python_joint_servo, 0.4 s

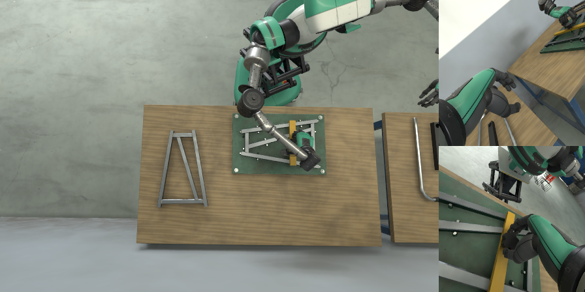R joints 118 42 -105 69 134 -105 -114, 527 -228 80, 0 -1 -100, -81 58 0, 37, tips 16 21 124, 24 73 126, 6 74 126, -9 40 63, -21 39 57. L joints 118 80 -94 86 140 -57 -56, 584 357 169, 27 -33 -91, -58 70 -42, 36, tips 15 -21 124, 23 -72 126, 6 -73 126, -10 -41 66, -21 -40 59. Torso joints 149. Base. Camera 527 -625 1200, -11 5 -99, 40 92 0
right.servo_j([2.057, 0.727, -1.835, 1.213, 2.344, -1.831, -1.991])
right.gripper.move(0.037)
right.move_thumb(0.016, 0.021, 0.124)
right.move_index(0.024, 0.073, 0.126)
right.move_middle(0.006, 0.074, 0.126)
right.move_ring(-0.009, 0.040, 0.063)
right.move_little(-0.021, 0.039, 0.057)
left.servo_j([2.054, 1.405, -1.643, 1.499, 2.436, -0.997, -0.984])
left.gripper.move(0.036)
left.move_thumb(0.015, -0.021, 0.124)
left.move_index(0.023, -0.072, 0.126)
left.move_middle(0.006, -0.073, 0.126)
left.move_ring(-0.010, -0.041, 0.066)
left.move_little(-0.021, -0.040, 0.059)
torso.move(0.149)
base.move(0.000, 0.000, 0.000)

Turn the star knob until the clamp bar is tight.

right.servo_j([2.147, 1.051, -1.881, 1.571, 2.321, -1.296, -1.230])
right.gripper.move(0.023)
right.move_thumb(0.017, 0.046, 0.117)
right.move_index(0.022, 0.058, 0.122)
right.move_middle(0.006, 0.057, 0.121)
right.move_ring(-0.010, 0.040, 0.058)
right.move_little(-0.021, 0.040, 0.053)
left.servo_j([2.055, 1.402, -1.643, 1.498, 2.435, -0.997, -0.983])
left.move_little(-0.021, -0.039, 0.058)
